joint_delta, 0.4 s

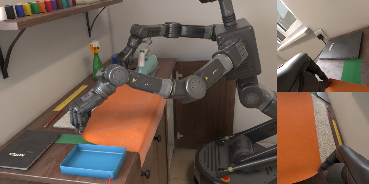R joints 112 -6 -84 60 79 -66 14, 606 174 874, 6 -11 -99, 61 79 -5, 0, tips 11 44 125, 18 51 126, 6 45 63, -10 43 56, -22 41 51. L joints 76 55 -7 48 26 -64 9, 609 747 866, 19 17 -97, -71 -65 -25, 0, tips 14 -38 125, 17 -49 125, 6 -45 63, -10 -42 56, -22 -42 51. Torso joints 129. Camera 195 1443 1301, 25 -89 -38, -97 -24 -7

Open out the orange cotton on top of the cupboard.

R484457478391499525452500t506519493i502480492m500500500r500500500l500500500 L556447463393427581535501t503478492i504519491m500501501r500500500l501501500
